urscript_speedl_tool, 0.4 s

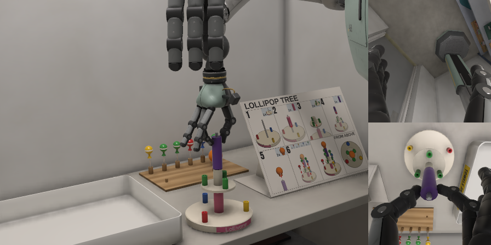R 68 338 1228, 0 100 0, -82 0 -57, 19, tips 0 -20 144, 23 78 145, 0 17 146, -23 87 142. L 21 56 625, 0 100 0, 15 0 99, 126, tips 0 76 145, 23 -74 147, 0 -74 147, -23 -74 147. Base. Camera 562, -1 23 97, 100 4 0

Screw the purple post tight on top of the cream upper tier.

speedl(in_tool([-0.002, -0.001, 0.000, 0.01, -0.01, 1.68]), a=5) # right
rq_move(247) # right
set_thumb([0.000, 0.000, 0.000]) # right
set_index([0.000, 0.000, 0.000]) # right
set_middle([0.000, 0.000, 0.000]) # right
set_ring([0.000, 0.000, 0.000]) # right
speedl(in_tool([0.000, 0.001, 0.000, 0.00, 0.00, 0.00]), a=5) # left
rq_move(0) # left
set_thumb([0.000, 0.000, 0.000]) # left
set_index([0.000, 0.000, 0.000]) # left
set_middle([0.000, 0.000, 0.000]) # left
set_ring([0.000, 0.000, 0.000]) # left
set_base([0.000, 0.000, 0.000])
